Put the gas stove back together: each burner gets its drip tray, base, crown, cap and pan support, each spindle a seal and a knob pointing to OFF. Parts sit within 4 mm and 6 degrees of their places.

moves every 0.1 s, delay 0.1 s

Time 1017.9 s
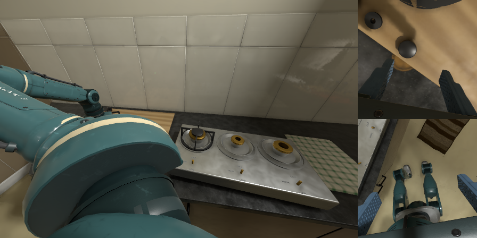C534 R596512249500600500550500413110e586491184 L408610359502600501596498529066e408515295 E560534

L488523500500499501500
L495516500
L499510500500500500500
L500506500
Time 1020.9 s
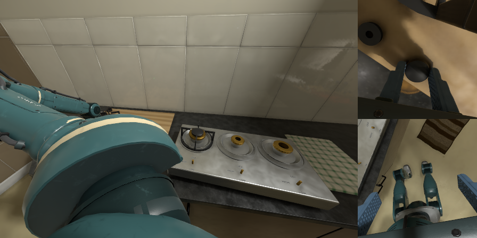C534 R596512249500600500550500413110e586491184 L405624360501600501596499529033e405523300 E560534

L500500500500500500492
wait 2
L500496500
L500491500
L500485501
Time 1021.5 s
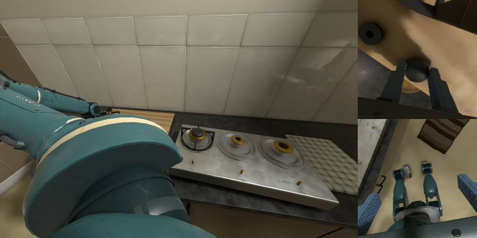C534 R596512249500600500550500413110e586491184 L405622360501600501596498529032e406523300 E560534

L502479503
L509475509500501500500
L518475514500502500500
L526475519500503500500
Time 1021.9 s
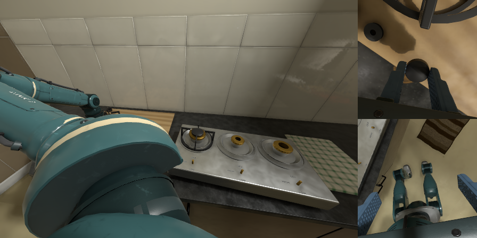C534 R596512249500600500550500413110e586491184 L408613362501600501596499529032e407519299 E560534

L532475521500504500500
L536478518500505500500
L538481514500506500500
L540483512500507500500
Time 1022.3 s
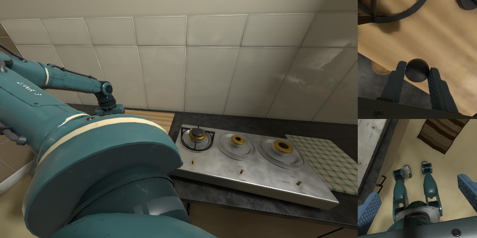C534 R596512249500600500550500413110e586491184 L422603370501600501598499522032e410515304 E560534

L541484511500508499500
L542484511500508499500
L541482511500508500500
L543483511500508500500
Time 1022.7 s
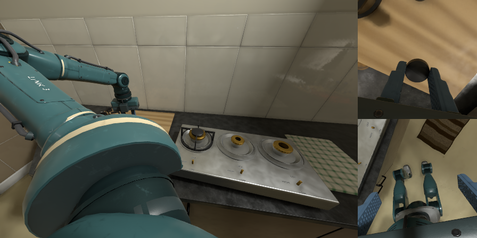C534 R596512249500600500550500413110e586491184 L440595376501600501599499511032e414513310 E560534

L544484510500508500500
L543484510500508500500
L543484509500507499500
L544487505500508499500
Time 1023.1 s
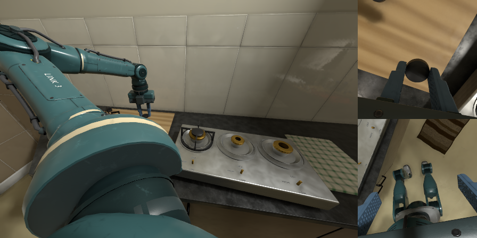C534 R596512249500600500550500413110e586491184 L458588380501600500600499498032e419513319 E560534

L544492500500509500500
L544495494500509500500
L543497488500509500500
L543497486500509500500
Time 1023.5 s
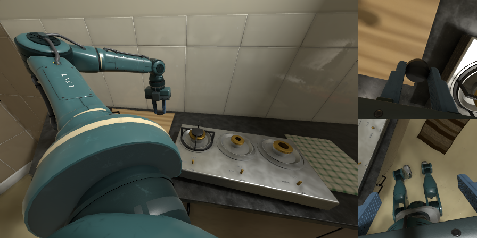C534 R596512249500600500550500413110e586491184 L478585379501600500599499485032e424515328 E560534

L544496486500509499500
L545497487500509499500
L543499489500509500500
L537500491500508500500
